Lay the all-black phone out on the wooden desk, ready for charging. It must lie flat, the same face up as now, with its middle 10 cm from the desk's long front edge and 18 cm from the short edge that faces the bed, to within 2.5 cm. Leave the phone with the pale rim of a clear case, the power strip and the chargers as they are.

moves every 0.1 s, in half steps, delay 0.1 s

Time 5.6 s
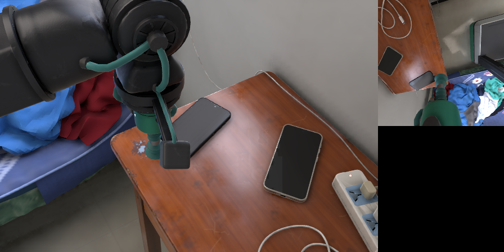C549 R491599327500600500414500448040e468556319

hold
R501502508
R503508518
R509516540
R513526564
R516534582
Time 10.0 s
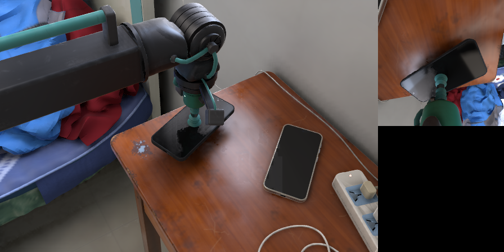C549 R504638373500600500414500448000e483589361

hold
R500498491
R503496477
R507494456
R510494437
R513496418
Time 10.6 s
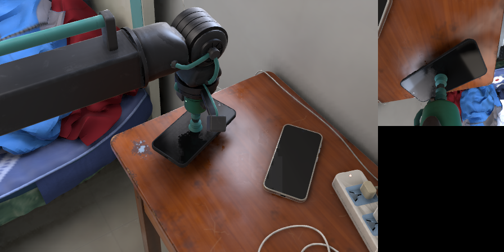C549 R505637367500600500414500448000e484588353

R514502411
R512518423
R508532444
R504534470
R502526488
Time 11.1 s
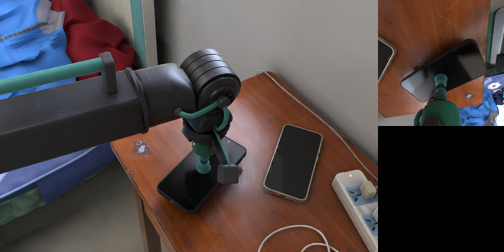C549 R508643347500600500414500448000e485593338

R499520498
R500514500
hold
hold
R500504500500500500530
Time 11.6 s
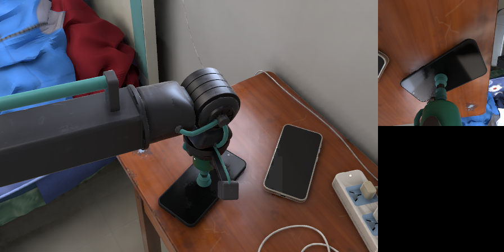C549 R508646347500600500414500448000e485596337

hold
hold
hold
hold
hold
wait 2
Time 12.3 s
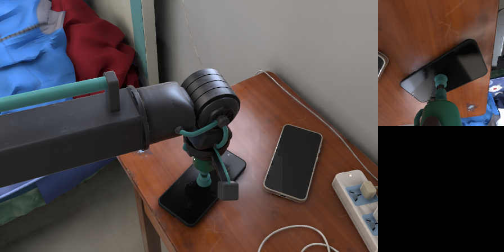C549 R508646347500600500414500448040e485596337

R500498500
R500496500
R500486500
R499470503
R497448508
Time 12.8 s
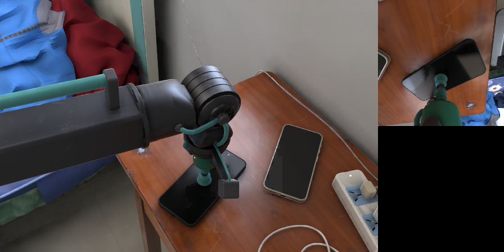C549 R508643347500600500414500448040e485593338

R494428516
R491418526
R487420536
R489430540
R490452533
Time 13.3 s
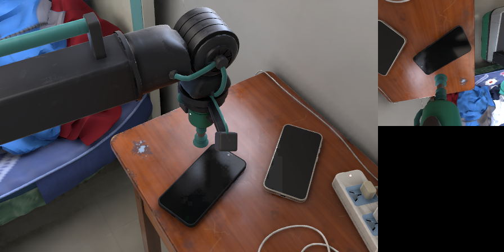C549 R506623355500600500414500448040e483576344

R492472523
R496488511
hold
hold
R500500500
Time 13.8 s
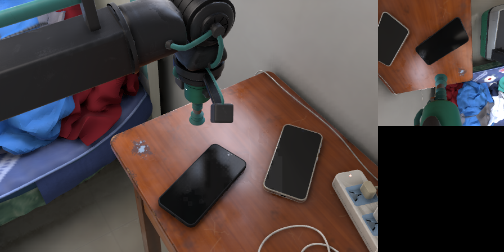C549 R505619358500600500414500448040e482573347

hold
hold
hold
hold
hold
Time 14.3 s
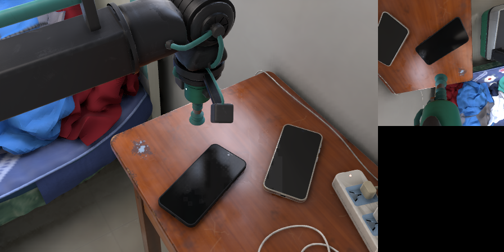C549 R505619358500600500414500448040e482573347

done
